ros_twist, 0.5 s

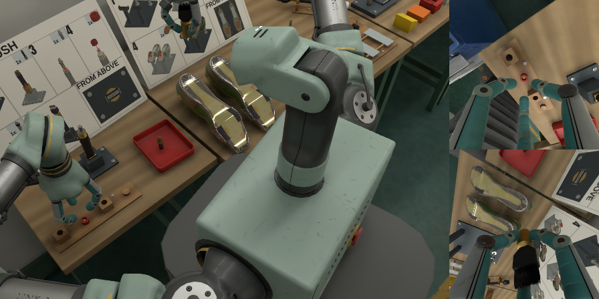R 495 -345 240, 0 0 -100, 96 -28 1, 21, tips 0 -16 147, 15 9 146, -18 10 147. L 457 114 69, 0 0 -100, 97 -23 0, 30, tips 0 23 146, 20 -11 147, -20 -12 147. Base. Camera -93 349 895, 36 -51 -78, -83 -56 -1

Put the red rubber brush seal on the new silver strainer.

right_twist: {linear: {x: 0.000, y: 0.000, z: 0.000}, angular: {x: 0.00, y: 0.00, z: 0.00}}
right_gripper: {position: 0.006}
right_thumb: {thumb_x: 0.000, thumb_y: 0.000, thumb_z: 0.000}
right_index: {index_x: 0.000, index_y: 0.000, index_z: 0.000}
right_middle: {middle_x: 0.000, middle_y: 0.000, middle_z: 0.000}
left_twist: {linear: {x: -0.001, y: -0.002, z: -0.038}, angular: {x: 0.00, y: 0.00, z: 0.00}}
left_gripper: {position: 0.030}
left_thumb: {thumb_x: 0.000, thumb_y: 0.000, thumb_z: 0.000}
left_index: {index_x: 0.000, index_y: 0.000, index_z: 0.000}
left_middle: {middle_x: 0.000, middle_y: 0.000, middle_z: 0.000}
cmd_vel: {linear: {x: 0.000, y: 0.000}, angular: {z: 0.000}}
